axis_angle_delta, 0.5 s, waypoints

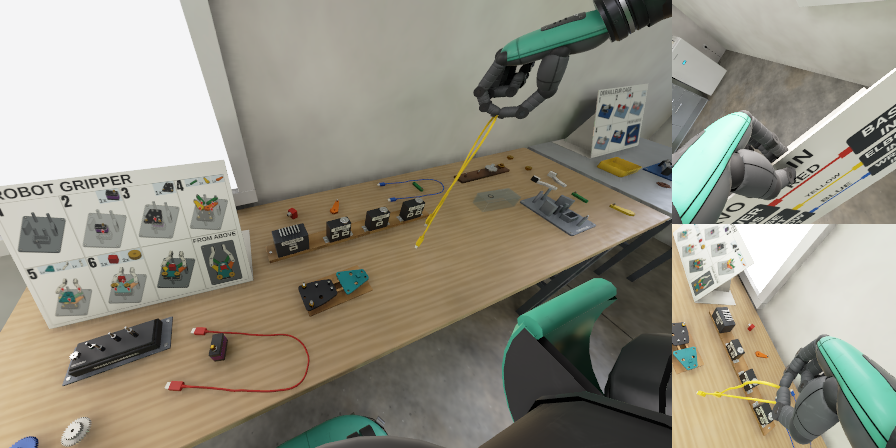R 376 -417 403, 10 0 -100, 81 58 8, 0, tips 18 39 107, 19 51 108, 7 45 63, -10 43 56, -22 42 51. L 104 625 380, -7 -14 -99, -45 -88 15, 0, tips 14 -39 124, 19 -52 125, 4 -52 124, -13 -50 122, -27 -54 109. Base. Camera 110 -30 536, 66 -29 -69, -38 -93 3

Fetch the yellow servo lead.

right position: 0.0 -0.2 -0.1; rotation: 0.98 0.19 -0.03 0.1; gripper: 0.0; thumb: 0.1 0.7 -0.4; index: 0.1 -0.6 -0.4; middle: 0.0 0.0 0.0; ring: 0.0 0.0 0.0; little: 0.1 -0.1 0.0
left position: 0.0 -0.2 0.2; rotation: 0.94 0.35 0.02 0.1; thumb: 0.2 -1.8 -0.7; index: 0.0 1.4 -0.6; middle: 0.0 0.2 -0.1; ring: 0.0 0.2 -0.1; little: 0.0 0.0 0.0
base: 0.1 7.2 0.2
